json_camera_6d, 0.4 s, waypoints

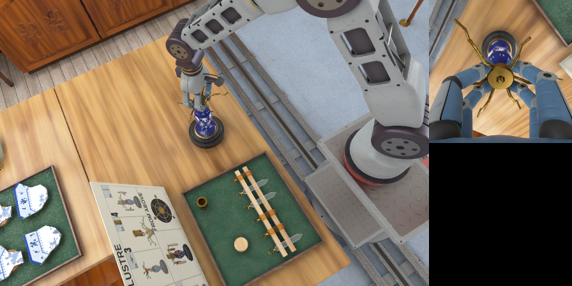R -46 -132 993, 10 46 88, -35 85 -41, 18, tips 19 -17 146, 18 17 146, -18 17 146, -18 -17 146. Base. Camera 1037, -8 -44 -89
{"arm": {"position": [-0.046, -0.132, 0.993], "rotation": [0.933, 0.266, -0.244, -0.347, 0.845, -0.406], "gripper": 0.018, "thumb": [0.019, -0.017, 0.146], "index": [0.018, 0.017, 0.146], "middle": [-0.018, 0.017, 0.146], "ring": [-0.018, -0.017, 0.146]}, "base": [0.000, 0.000, 0.000]}

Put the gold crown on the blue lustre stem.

{"arm": {"position": [-0.045, -0.131, 0.996], "rotation": [0.933, 0.267, -0.243, -0.347, 0.845, -0.406], "gripper": 0.017, "thumb": [0.019, -0.018, 0.146], "index": [0.018, 0.018, 0.146], "middle": [-0.018, 0.018, 0.146], "ring": [-0.018, -0.018, 0.146]}, "base": [0.000, 0.000, 0.000]}
